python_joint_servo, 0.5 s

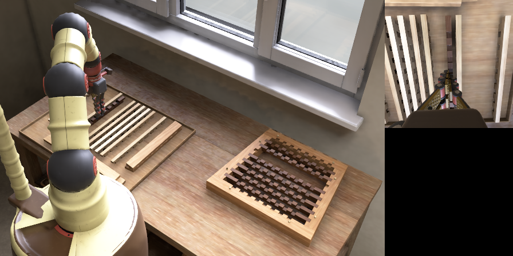R joints -42 42 31 67 0 39 -136, 535 454 47, 0 0 -100, 3 100 0, 0. Torso joints 259. Base. Camera -485 -761 1388, 59 43 -68, 58 -81 0
arm.servo_j([-0.732, 0.737, 0.542, 1.169, -0.002, 0.687, -2.381])
arm.gripper.move(0.000)
torso.move(0.259)
base.move(0.000, 0.000, 0.000)

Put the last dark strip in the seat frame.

arm.servo_j([-0.733, 0.746, 0.543, 1.164, -0.002, 0.683, -2.380])
